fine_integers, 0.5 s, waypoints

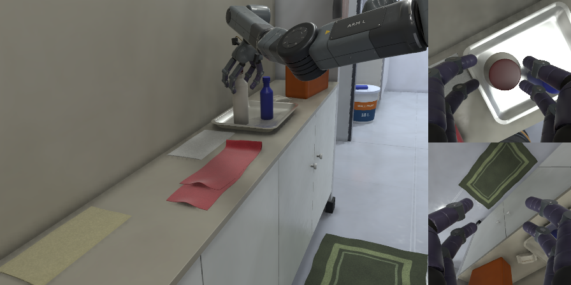R 644 -39 1123, 0 0 -100, 0 100 0, 79, tips 22 -49 176, 22 49 176, -22 49 176, -22 -49 176. L 879 376 1009, 38 11 -92, 29 -96 0, 69, tips 22 44 176, 22 -44 176, -22 -44 176, -22 44 176. Camera -434 884 1320, 89 -26 -36, -31 -95 -7
64433,-3936,112340,-1,-31406,8,7932,2211,-4942,17585,2211,4910,17579,-2211,4910,17579,-2211,-4910,17581,87948,37578,100947,-29869,-4436,-6259,6912,2172,4421,17567,2211,-4412,17596,-2211,-4412,17611,-2211,4380,17588

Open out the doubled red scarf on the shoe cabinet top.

64396,-3937,112363,-1,-31413,5,7991,2211,-4970,17587,2211,4964,17551,-2211,4964,17551,-2211,-4963,17552,84893,37534,110897,-29823,-4701,-6179,4513,2171,3249,17564,2211,-3264,17592,-2211,-3230,17610,-2211,3215,17587
